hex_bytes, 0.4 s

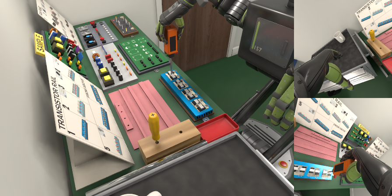R 53 411 769, 0 100 4, -100 0 -9, 35, tips 4 19 123, 21 66 124, 5 71 125, -11 75 122, -27 67 109. L 246 307 293, 0 100 0, 87 0 49, 96, tips 15 12 123, 21 -106 124, 4 -106 125, -13 -107 122, -28 -104 102. Base. Camera 1431, -7 68 73, 100 10 0

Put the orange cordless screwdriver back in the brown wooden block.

7FF7F57FE7EF804779C9383080C7F78008008007F680A8117FB8188018008008008048017FE800800800000800800800800800800800800800800800800800800800800800800
